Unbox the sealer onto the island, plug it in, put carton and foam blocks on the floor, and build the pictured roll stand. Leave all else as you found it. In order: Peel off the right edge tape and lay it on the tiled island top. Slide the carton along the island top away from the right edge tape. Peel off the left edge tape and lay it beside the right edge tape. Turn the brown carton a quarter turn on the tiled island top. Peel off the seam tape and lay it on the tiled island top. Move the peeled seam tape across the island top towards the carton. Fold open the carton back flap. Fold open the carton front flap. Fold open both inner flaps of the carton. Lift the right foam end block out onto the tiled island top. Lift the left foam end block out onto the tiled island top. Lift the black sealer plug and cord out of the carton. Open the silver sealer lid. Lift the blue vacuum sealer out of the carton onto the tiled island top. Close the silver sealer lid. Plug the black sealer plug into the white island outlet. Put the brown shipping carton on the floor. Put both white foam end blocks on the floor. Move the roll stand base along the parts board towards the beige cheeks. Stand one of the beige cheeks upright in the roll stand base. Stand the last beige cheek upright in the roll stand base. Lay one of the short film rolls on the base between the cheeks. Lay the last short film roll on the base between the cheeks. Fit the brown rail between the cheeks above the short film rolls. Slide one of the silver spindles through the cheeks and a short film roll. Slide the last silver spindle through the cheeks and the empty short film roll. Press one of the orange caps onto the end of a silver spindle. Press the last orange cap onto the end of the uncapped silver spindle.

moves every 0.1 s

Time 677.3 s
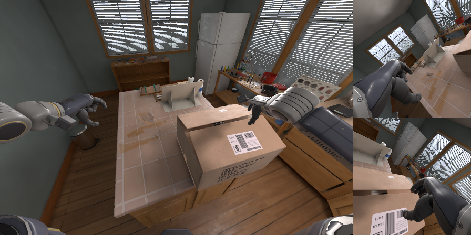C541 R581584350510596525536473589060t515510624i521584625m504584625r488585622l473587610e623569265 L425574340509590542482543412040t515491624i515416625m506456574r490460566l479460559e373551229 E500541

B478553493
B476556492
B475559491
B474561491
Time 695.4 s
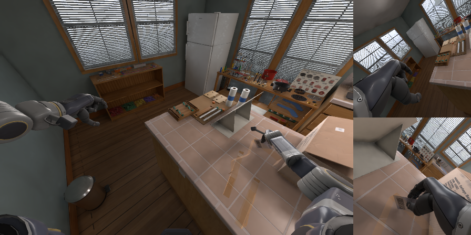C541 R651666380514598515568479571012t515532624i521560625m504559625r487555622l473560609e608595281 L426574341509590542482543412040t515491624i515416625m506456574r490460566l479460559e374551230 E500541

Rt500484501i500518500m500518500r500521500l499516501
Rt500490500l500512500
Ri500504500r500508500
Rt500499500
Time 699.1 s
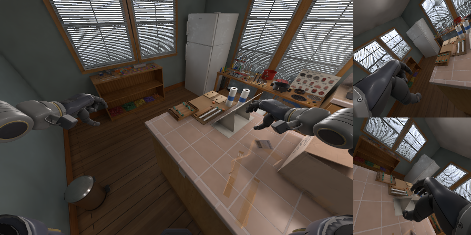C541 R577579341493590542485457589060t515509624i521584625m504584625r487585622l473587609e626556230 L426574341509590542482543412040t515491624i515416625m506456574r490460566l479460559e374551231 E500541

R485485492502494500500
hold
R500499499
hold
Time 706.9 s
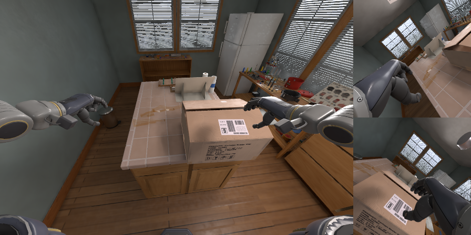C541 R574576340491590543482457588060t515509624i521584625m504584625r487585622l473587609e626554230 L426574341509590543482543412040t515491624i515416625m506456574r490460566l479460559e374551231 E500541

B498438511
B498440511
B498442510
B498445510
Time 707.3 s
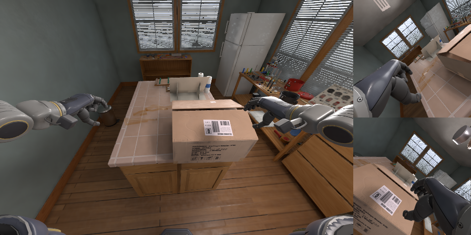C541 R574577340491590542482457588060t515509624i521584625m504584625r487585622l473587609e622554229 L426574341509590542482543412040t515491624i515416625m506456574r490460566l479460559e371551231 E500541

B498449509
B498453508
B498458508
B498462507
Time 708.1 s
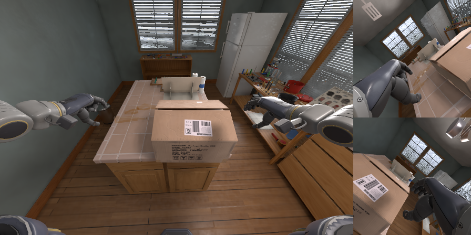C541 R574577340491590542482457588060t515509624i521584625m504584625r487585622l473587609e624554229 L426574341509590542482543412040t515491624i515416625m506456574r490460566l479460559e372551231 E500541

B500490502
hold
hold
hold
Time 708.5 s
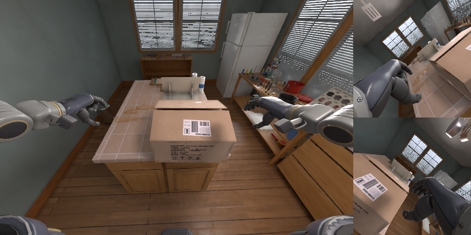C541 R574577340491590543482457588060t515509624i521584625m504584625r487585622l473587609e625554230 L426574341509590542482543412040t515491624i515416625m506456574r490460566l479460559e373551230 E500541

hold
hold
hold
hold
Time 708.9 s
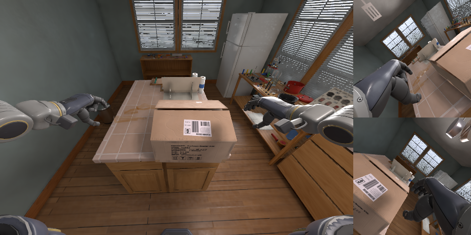C541 R574576340491590543482457588060t515509624i521584625m504584625r487585622l473587609e626554230 L426574341509590542482543412040t515491624i515416625m506456574r490460566l479460559e374551231 E500541

Lt512494501i501492500m500500505r500500501
Lt541472495i503476496m498492528r500501513l501502504
Lt553448480i507454482m497452550r497477546l497495527
Lt538432462i509455475m498407531r492427548l489463544
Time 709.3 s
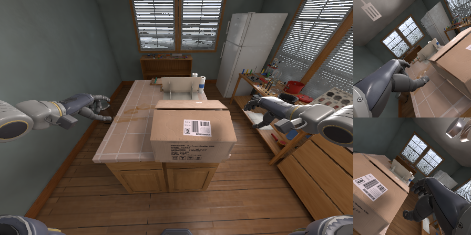C541 R574576340491590543482457588060t515509624i521584625m504584625r487585622l473587609e626554230 L426574341509590542482543412034t557465619i518388620m504444609r490459588l483460569e374551231 E500541

Lt498431455i508474483m500408499r493398512l478427525
Lt484454468i505490492m502446480r497428488l484427497
Lt489482486i502494494r500473486l494462487
Lt497497498i500503501m500499498r500496497l499490493
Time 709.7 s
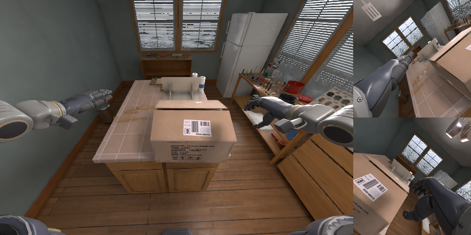C541 R574576340491590543482457588060t515509624i521584625m504584625r487585622l473587609e626554229 L426574341509590542482543412026t559397574i526360601m504353608r483362604l459384592e374551231 E500541

Lt502502502i498525512m500517509r501507504l500501501
Lt503504504i497548511m500541512r502529511l504514507
Lt504505505i498548499m501552503r503548506l507533507
Lt501503503i499530494m500539495r503544497l508540498
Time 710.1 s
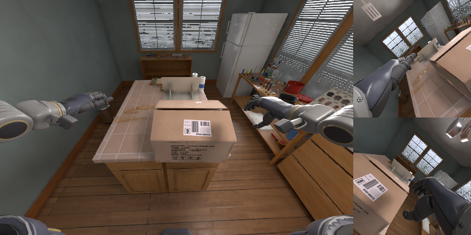C541 R574576340491590543482457588060t515509624i521584625m504584625r487585622l473587609e626554229 L426574341509590542482543412000t564402579i524412608m505404618r486404614l465410600e374551231 E500541

Lt501502502r502528491l505529492
Lt502502501i500504498m500507495
Lt501501501l501504497
Lt502502500
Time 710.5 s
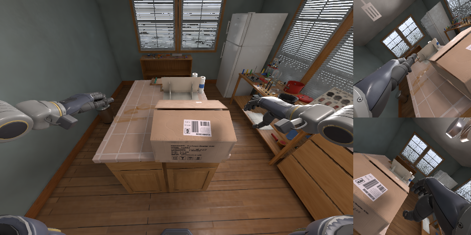C541 R574576340491590543482457588060t515509624i521584625m504584625r487585622l473587609e626554230 L426574341509590542482543412000t564404580i523419605m505415611r487422606l468431591e374551231 E500541

Rt513506501i501509499m500504501 Lt500501500
Rt539527496i502526495m500516501r500509500l499502499 Lt500500499
Rt552550480i504545483m500539497r499527498l495512495
Rt538567462i505545475m500555483r497544487l491523489
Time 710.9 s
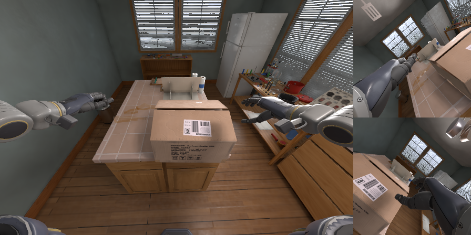C541 R574576340491590543482457588058t565546613i524622615m504615625r486605621l469595606e626554229 L426574341509590542482543412000t564404580i523419605m505416611r487422606l469431591e374551231 E500541

Rt501569455m500547477r496544479l490528482
Rt486545469i502512489r497525485l493522481
Rt484520487i501505494m500510490r499510491
Rt491505498i500503497r499507493
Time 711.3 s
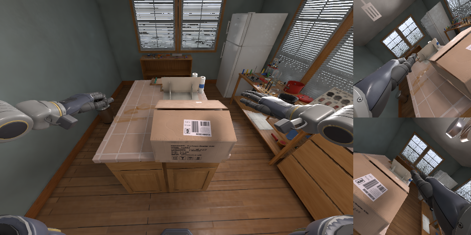C541 R574576340491590543482457588030t559602575i527642598m504652603r483640602l461622586e626554229 L426574341509590542482543412000t564404579i523419605m505416611r487422606l469431591e374551231 E500541

R501500499 L501500500
R510504501499496499500t498501500 L508503506499499500500
R522510503498492499500 L518507514497499500500
R535516507496489498500 L528512523496498501500
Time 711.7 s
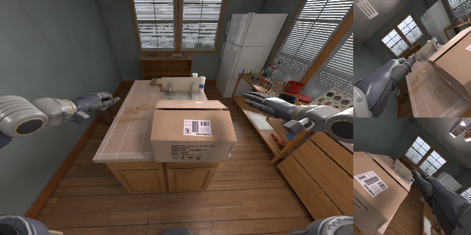C541 R581580341489591540474459588029t556604574i527644597m504653602r482645597l461622585e627559229 L431577346508591540483541410000t564404579i523419605m505416611r487422606l469431591e374548238 E500541

R544521509495485497500 L536516530495497501500e502499565
R548523510495483497500 L540516533495497501500e508504571
R548523510496483497500 L540517533495497501500e515508570
R547522508496483496500 L538516532495497501500e521514567
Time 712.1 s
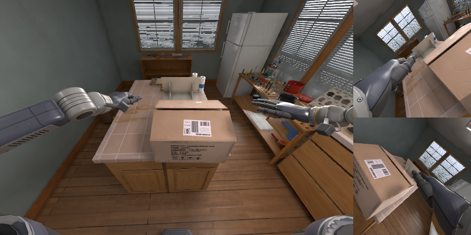C541 R599589345484594530454466582029t556604574i527644597m504653602r482645597l461622585e626573235 L446583358505594533486534407000t564404579i523419605m505416611r487422606l469431591e377549267 E500541

R546522507495483496500 L538516531494497500500e528509562
R546521508495483496500 L538517531494497500500
R545521508496484496500 L538517531495497501500
R538518507496487497500 L538517532495497501500
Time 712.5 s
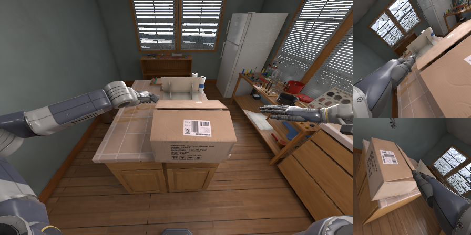C541 R619599348482597519433474569029t556604574i527644597m504653602r482645597l461622585e626574251 L463591373503597524491524403000t564404579i523419605m505416611r487422606l469431591e391552292 E500541

R529513505497490498500 L538517532495497500500e545504542
R516506501498495498500 L538517532495497500500e547504537
R504501498 L537516531495497500500e550507533
R499499497500500499500 L536516530495497500500e552509528
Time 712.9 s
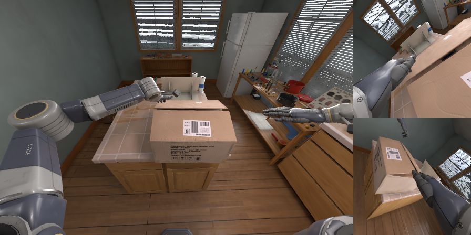C541 R627603349483597514426477563029t556604574i527644597m504653602r482645597l461622585e624572260 L483600389501599514496514401000t564404579i523419605m505416611r487422606l469431591e412554308 E500541

L535515530496497501500
L530514526497498501500
L523511520497499500500
L512505511
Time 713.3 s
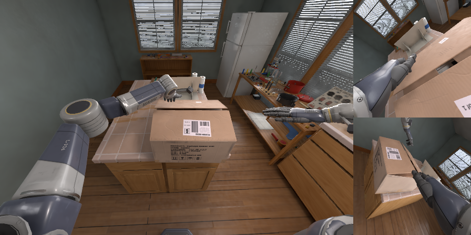C541 R627603349483597515426477563029t556604574i527644597m504653602r482645597l461622585e624572260 L494606399500600508499508400000t564404579i523419605m505416611r487422606l469431591e433558316 E500541

hold
hold
hold
hold
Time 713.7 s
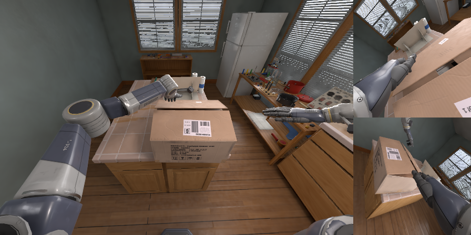C541 R627603349483597515426478563029t556604574i527644597m504653602r482645597l461622585e624572260 L495606400500600509499509400000t564404579i523419605m505416611r487422606l469431591e434558317 E500541

hold
L500500499
R499499499
hold
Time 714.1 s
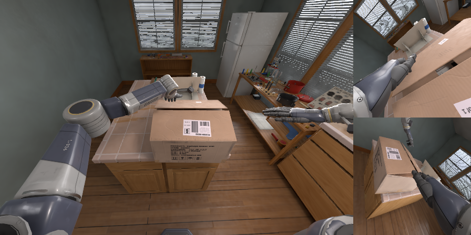C541 R627603349483597514426477563029t556604574i527644597m504653602r482645597l461622585e624572260 L495606400500600509499509400000t564404579i523419605m505416611r487422606l469431591e434558316 E500541

R497497498 L497499499
hold
L498500499
hold
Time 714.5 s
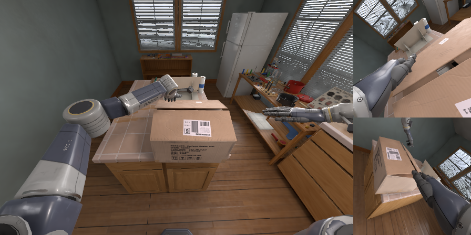C541 R627602349483597515426477563029t556604574i527644597m504653602r482645597l461622585e624572260 L495606400500600509499509400000t564404579i523419605m505416611r487422606l469431591e434559317 E500541

hold
hold
Le502514501
Re499500503 Le504525501
Le506527500
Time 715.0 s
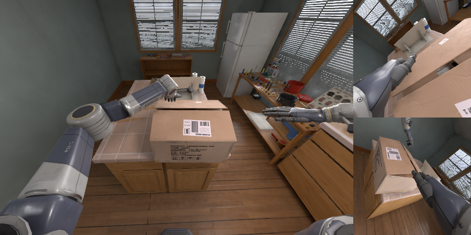C541 R627603349483597515426477563029t556604574i527644597m504653602r482645597l461622585e624572260 L495606400500600509499509400000t564404579i523419605m505416611r487422606l469431591e434564317 E500541

Le509525500
Le510524499
Le511523498
L499499498e513521498
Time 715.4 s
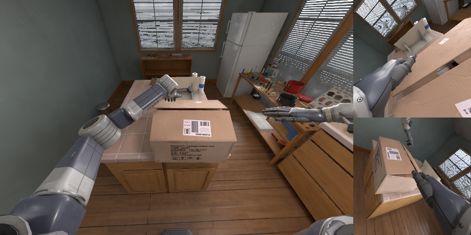C541 R627603349483597515426477563029t556604574i527644597m504653602r482645597l461622585e624572260 L495606400500600508499508400000t564404579i523419605m505416611r487422606l469431591e438575316 E500541

Le515521497
Le515520496
Le517518496
L498499499e518517495
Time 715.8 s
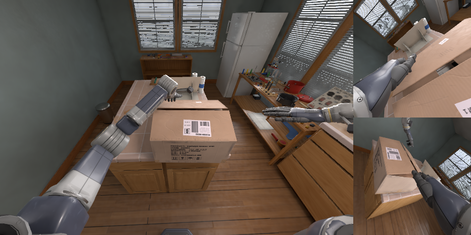C541 R627603349483597515426477563029t556604574i527644597m504653602r482645597l461622585e624572260 L495606400500600509499509400000t564404579i523419605m505416611r487422606l469431591e444584314 E500541

Le519515495
Le520513495
Le521512494
L498502498500499500500e518510495
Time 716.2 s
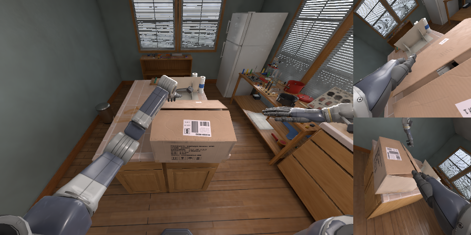C541 R627603349483597515426477563029t556604574i527644597m504653602r482645597l461622585e624572260 L495606400500600508499509400000t564404579i523419605m505416611r487422606l469431591e452591312 E500541

L497508498499499500500e510507496
L497516497498500500500
L495521497497500500500
L494526496496500500500
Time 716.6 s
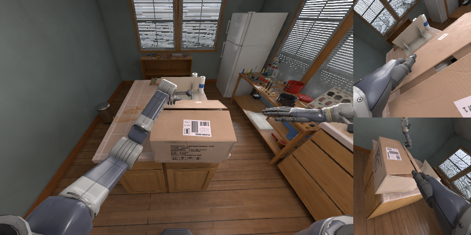C541 R627603349483597515426477563029t556604574i527644597m504653602r482645597l461622585e624572260 L494613400500600505499505400000t564404579i523419605m505416611r487422606l469431591e454595310 E500541

L494526496496500500500
L495523492497500500500
L496515483498500500500m500500501
L498507475
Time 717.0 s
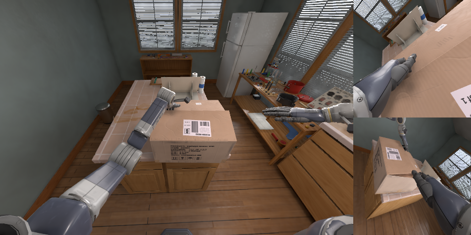C541 R627603349483597515426477563029t556604574i527644597m504653602r482645597l461622585e624572260 L492623396500600500499500400000t564404579i523419605m505415611r487422606l469431591e452600307 E500541

L499502472
L498496472501501500500
L497481474504503500500
L497470469507505500500
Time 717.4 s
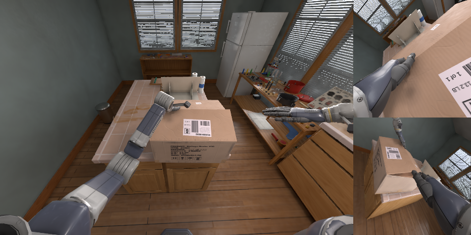C541 R627603349483597514426478563029t556604574i527644597m504653602r482645597l461622585e624572259 L492619385501600504497504400000t563401576i523419605m505416611r487422606l469427591e449607301 E500541

L497462462510507500500l499506500
L496460456512507500500t503504504l499507500e487512490
L496465450513507499500t505505505l499507499
L495473447513508499500t505507507l500506499
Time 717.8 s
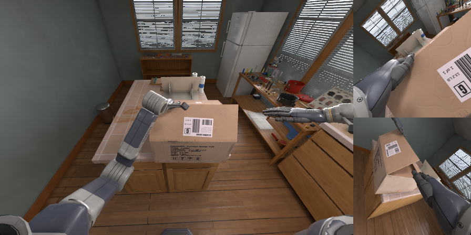C541 R627603349483597515426477563029t556604574i527644597m504653602r482645597l461622585e624572259 L491600370505597522487523404000t562400575i523419605m505416611r487422606l468431592e444613297 E500541

L495483447512510500500t503507508
L494491447510511500500t501507508
L494499446509513499500t503508509l500501499
L493507445507515500500l500498500
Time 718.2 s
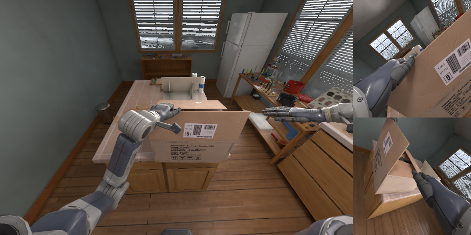C541 R627603350483597515426477563029t556604574i527644597m504653602r482645597l461622585e624572261 L490593348514591539473541413000t565403578i523419605m505416611r487422606l468435591e439624286 E500541

L492515446504516501500t501507508l500497500
L492522449502517501500
L493527453500519501500t499503504
L493532457498520502500t500502502
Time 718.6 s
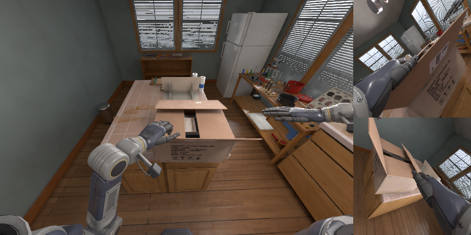C541 R627602350483597515426477563029t556604574i527644597m504653602r482645597l461622585e624572261 L488599328523589539455545423000t566409585i523419605m505416611r487422606l468432591e439635259 E500541

L493537463497521503500t501500500
L494542471497520504500
L494549485496519505500t499497498
L494553496495518507500t498495495
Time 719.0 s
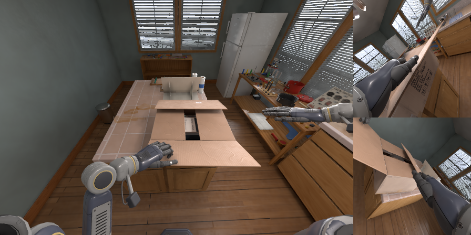C541 R627603350483597515426477563029t556604574i527644597m504653602r482645597l461622585e624572262 L485620313529592525429539441000t567409585i523419605m505416611r487422606l468432591e449637233 E500541

L493554503495517507500
L494547506496516506500t499497497
L495524511498512503500
L497497516500508500500
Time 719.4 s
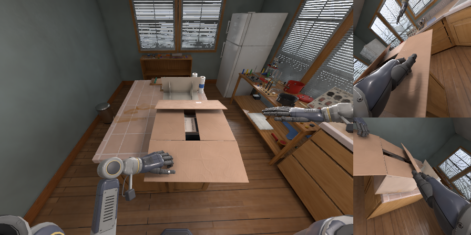C541 R627603350483597514426478563029t556604574i527644597m504653602r482645597l461622585e624572261 L484639315526596514415530456000t565405580i523419605m505416611r487422606l468432591e448637236 E500541

L498473520502503497500
L499457522503500494500
L500451523503499493500
L501452524503497494500e476490544
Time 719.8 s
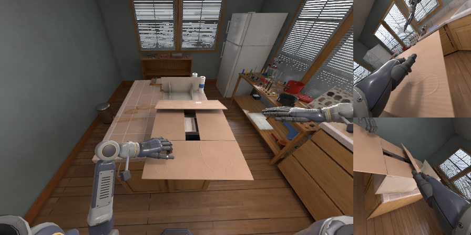C541 R627603350483597515426477563029t556604574i527644597m504653602r482645597l461622585e624572261 L484622326533593516416537461000t565404580i523419605m505416611r487422606l468432591e439636254 E500541

L501453524502491495500
L502453524502485496500
L505453523501480498500
L505457522501477500500
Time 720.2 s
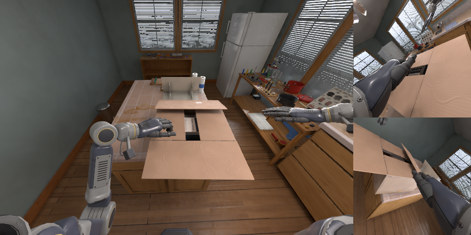C541 R627603350483597515426478563029t556604574i527644597m504653602r482645597l461622585e624572261 L485604336535591523425542449000t565404580i523419605m505416611r487422606l468432591e432630273 E500541

L504465518501480500500
L503475512501486499500
L501487505501493499500
hold
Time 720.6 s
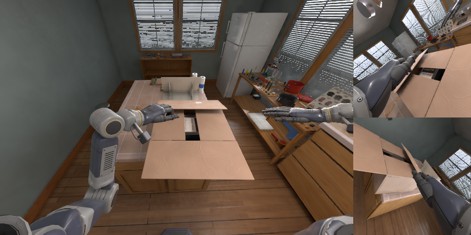C541 R627603349483597515426477563029t556604574i527644597m504653602r482645597l461622585e624572261 L487590344528591532441542432000t565404580i523419605m505416611r487422606l468432591e432623284 E500541

hold
hold
hold
hold
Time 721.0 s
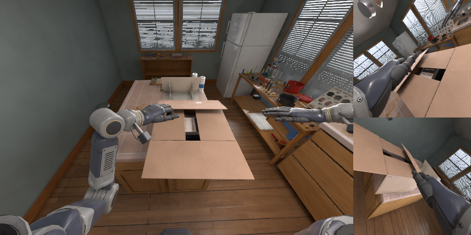C541 R627603349483597515426477563029t556604574i527644597m504653602r482645597l461622585e624572261 L487590344528590533441543431000t565404580i523419605m505416611r487422606l468432591e432623284 E500541

Le495498502
Le483494502
Le473490502
Le469487502
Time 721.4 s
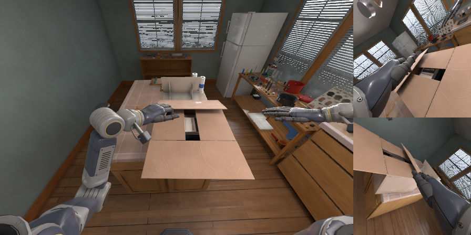C541 R627603349483597515426477563029t556604574i527644597m504653602r482645597l461622585e624572261 L487590344527591533441543431000t565404580i523419605m505416611r487422606l468432591e425621284 E500541

Le468484502
Le467481501
L499499499e467478501
Le468475501
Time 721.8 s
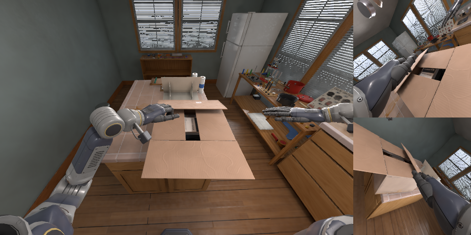C541 R627603349483597515426477563029t556604574i527644597m504653602r482645597l461622585e624572261 L487590344527591533441542431000t565404580i523419605m505416611r487422606l468432591e411613285 E500541

Le468472500
Le469469500
Le471466499
Le476468499
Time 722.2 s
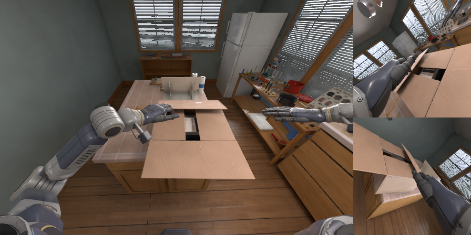C541 R627603349483597515426477563029t556604574i527644597m504653602r482645597l461622585e624572261 L487590344527591533441542431000t565404580i523419605m505416611r487422606l468432591e397599285 E500541

hold
hold
L499500499
hold
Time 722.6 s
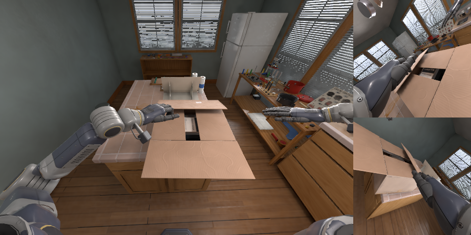C541 R627603349483597515426477563029t556604574i527644597m504653602r482645597l461622585e624572261 L487590344528590532441543431000t565404580i523419605m505416611r487422606l468432591e394595285 E500541

hold
B502499500
B510494500
B522487499
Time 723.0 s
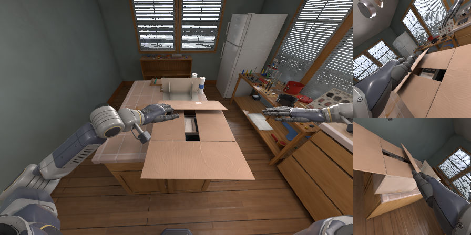C541 R628602350483597515426477563029t556604574i527644597m504653602r482645597l461622585e625572262 L487590345528590533441543432000t565404580i523419605m505416611r487422606l468432591e394595286 E500541

B533480498
B541475498
L505502506 B545473498
B545473498
